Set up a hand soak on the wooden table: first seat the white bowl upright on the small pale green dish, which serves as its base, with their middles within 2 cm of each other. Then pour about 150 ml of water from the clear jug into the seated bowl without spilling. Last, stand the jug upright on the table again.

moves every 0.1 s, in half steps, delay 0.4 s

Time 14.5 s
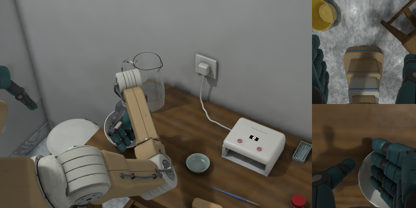C544 R472830540500600500416500554028t500471680i543525684m514525684r486525684l457525684e490778460 L367790542500600499598500522156t500597680i543407683m514407683r486407683l457407683e350751466

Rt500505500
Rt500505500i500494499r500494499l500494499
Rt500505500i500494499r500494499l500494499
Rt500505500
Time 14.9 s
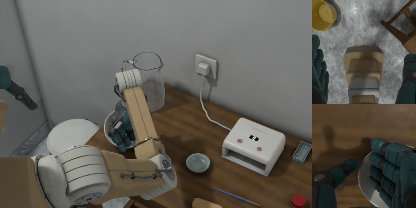C544 R472830540500600500416500554022t500475680i543523684m514523684r486523684l457523684e490778460 L367790542500600499598500522156t500597680i543407683m514407683r486407683l457407683e350751466

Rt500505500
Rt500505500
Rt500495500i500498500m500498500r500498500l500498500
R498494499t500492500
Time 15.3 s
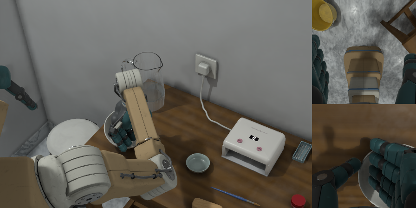C544 R472830540500600500416500554014t500481680i543521684m514521684r486521684l457521684e490778460 L367790542500600499598500522156t500597680i543407683m514407683r486407683l457407683e350752466

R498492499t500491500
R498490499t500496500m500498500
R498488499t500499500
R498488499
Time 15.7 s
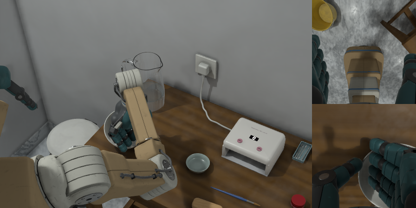C544 R472830540500600500416500554012t500482681i543520684m514520684r486520684l457520684e490778460 L367790542500600499598500522156t500597680i543407683m514407683r486407683l457407683e350752466

R498488499
R497488498m500499499
R496486500
R497486501
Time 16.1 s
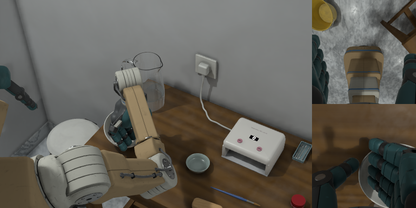C544 R472828540500600500416500554017t500477681i543519684m514519684r486519684l457519684e490778460 L367790542500600499598500522156t500597680i543407683m514407683r486407683l457407683e350752466

R498488499
R498490499
R498488499
R498488499
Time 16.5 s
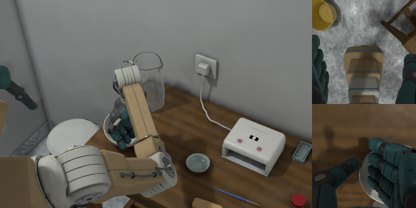C544 R471827541500600500416500554017t500477681i543519684m514519684r486519684l457519684e490777461 L367790542500600499598500522156t500597680i543407683m514407683r486407683l457407683e350752466

R498490499
R498490499m500500499
R498490499
R497490498
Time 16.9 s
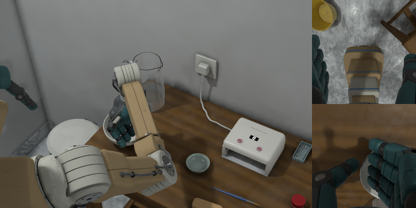C544 R471825541500600500416500554017t500477681i543519684m514519684r486519684l457519684e490777462 L367790542500600499598500522156t500597680i543407683m514407683r486407683l457407683e350752466

R496490500
R496488500
R497486498m500501500
R498486499
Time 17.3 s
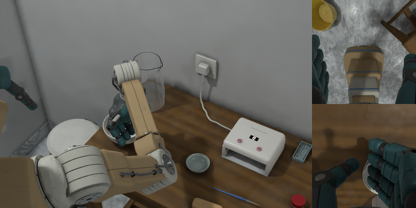C544 R471823541500600500416500554016t500477681i543519684m514519684r486519684l457519684e490776463 L367790542500600499598500522156t500597680i543407683m514407683r486407683l457407683e350751466

R498488499
R498488499
R496488500t500499500i500502500m500502500r500502500l500502500
R496484500t500494500i500507500m500507500r500507500l500507500
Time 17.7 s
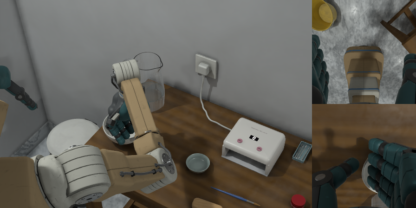C544 R470822542500600500416501554016t500477681i543519684m514519684r486519684l457519684e490776463 L367790542500600499598500522156t500597680i543407683m514407683r486407683l457407683e350751466

R497482498t500488500i500513500m500513500r500513500l500513500
R499478497t500484500i500516500m500516500r500516500l500516500
R500476496t500481500i500517500m500517500r500517500l500517500
R500472496t500480500i500518500m500518500r500518500l500518500
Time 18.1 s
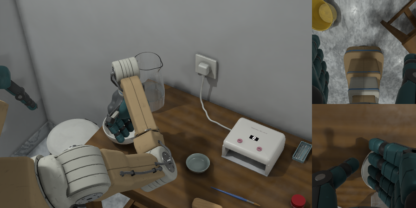C544 R470820542500600500416500554018t500476681i543520684m514520684r486520684l457520684e490775464 L367790542500600499598500522156t500597680i543407683m514407683r486407683l457407683e350752466

R499472497t500479500i500518500m500518500r500518500l500518500
R498476499t500479500i500519500m500519500r500519500l500519500
R498480499t500479500i500519500m500519500r500519500l500519500
R498482496t500479499i500518499m500518499r500518499l500518499
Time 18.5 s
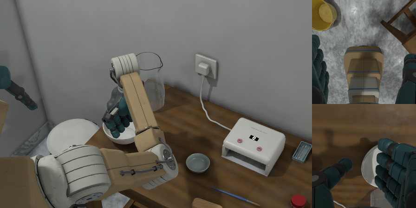C544 R470816542500600500416500554047t500463681i543536684m514536684r486536684l457536684e491774465 L367790542500600499598500522156t500597680i543407683m514407683r486407683l457407683e350752466

R498486496t500479499i500518499m500518499r500518499l500518499
R499490497t500479499i500515500m500515500r500515500l500515500
Rt500481500i500513501m500513501r500513501l500513501
Rt500482500i500517500m500517500r500517500l500517500
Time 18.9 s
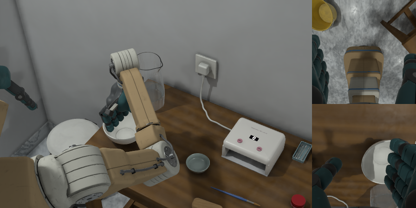C544 R470812542500600500416500554097t500438681i543562684m514562684r486562684l457562684e492772466 L367790542500600499598500522156t500597680i543407683m514407683r486407683l457407683e350752466

Rt500482497i500520496m500520496r500520496l500520496
Rt500481493i500521492m500521492r500521492l500521492
Rt500479488i500518490m500518490r500518490l500518490
Rt500478485i500517489m500517489r500517489l500517489
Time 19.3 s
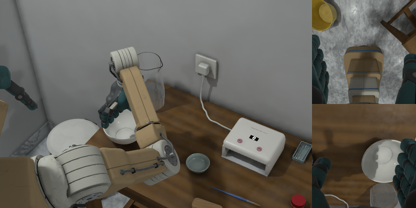C544 R470810542500600500416500554140t500416681i543581684m514581684r486581684l457581684e492772467 L367790542500600499598500522156t500597680i543407683m514407683r486407683l457407683e350752466

Rt500479484i500519488m500519488r500519488l500519488
hold
Rt500491493i500508495m500508495r500508495l500508495
hold
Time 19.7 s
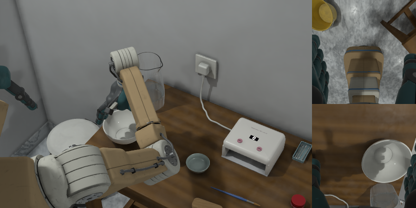C544 R470810542500600500416501554156t500395674i543605676m514605676r486605676l457605676e492772467 L367790542500600499598500522156t500597680i543407683m514407683r486407683l457407683e350752466

R498496499
R497496501
R494498506
R491498511
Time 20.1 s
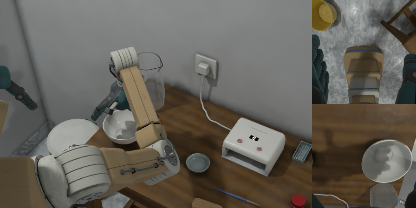C544 R470810542500600500416501554156t500379662i543621666m514621666r486621666l457621666e492772467 L367790542500600499598500522156t500597680i543407683m514407683r486407683l457407683e350752466

R488500516
R486500522
R485502524
R484504525
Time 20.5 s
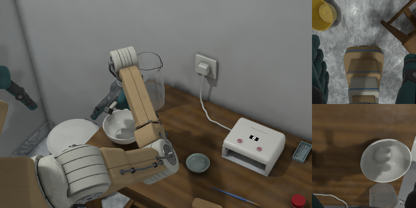C544 R469811543500600499416501554156t500377661i543621666m514621666r486621666l457621666e491771467 L367790542500600499598500522156t500597680i543407683m514407683r486407683l457407683e350752466

R482508524
R482510524
R481512526
R484512525
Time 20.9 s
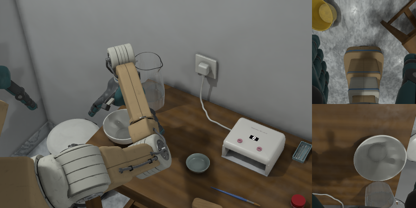C544 R467812549500600499416501554156t500377661i543621666m514621666r486621666l457621666e486770471 L367790542500600499598500522156t500597680i543407683m514407683r486407683l457407683e350752466

R484514521
R487514518
R489516514
R492516509
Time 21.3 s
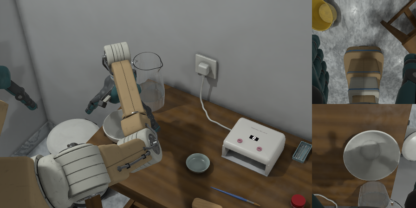C544 R463815555500600499416501554156t500377661i543621666m514621666r486621666l457621666e480769476 L367790542500600499598500522156t500597680i543407683m514407683r486407683l457407683e350752466

R495514504
R498506499
hold
hold
